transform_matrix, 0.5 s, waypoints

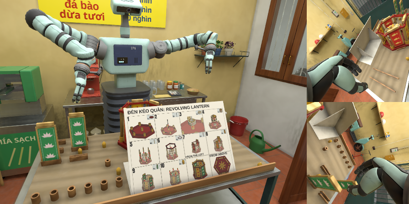R 444 -331 261, 1 -36 -93, 100 -6 3, 33, tips 12 16 105, 18 62 105, 3 62 106. L 409 366 350, 0 0 -100, -87 50 0, 29, tips 12 -19 104, 17 -60 106, 3 -60 105. Base. Camera 1237 -321 510, -87 38 -33, 39 92 3
right matrix: 0.069 0.998 0.010 0.444 0.931 -0.061 -0.361 -0.331 -0.359 0.034 -0.933 0.261; gripper: 0.033; thumb: 0.012 0.016 0.105; index: 0.018 0.062 0.105; middle: 0.003 0.062 0.106
left matrix: -0.498 -0.867 0.003 0.409 -0.867 0.498 -0.001 0.366 0.000 -0.003 -1.000 0.350; gripper: 0.029; thumb: 0.012 -0.019 0.104; index: 0.017 -0.060 0.106; middle: 0.003 -0.060 0.105
base: 0.000 0.000 0.000

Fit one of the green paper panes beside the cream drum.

right matrix: 0.070 0.997 0.013 0.447 0.924 -0.060 -0.377 -0.337 -0.375 0.039 -0.926 0.218; thumb: 0.013 0.017 0.105; middle: 0.003 0.062 0.105
left matrix: -0.498 -0.867 0.001 0.410 -0.867 0.498 -0.001 0.366 0.000 -0.001 -1.000 0.350; thumb: 0.012 -0.018 0.104
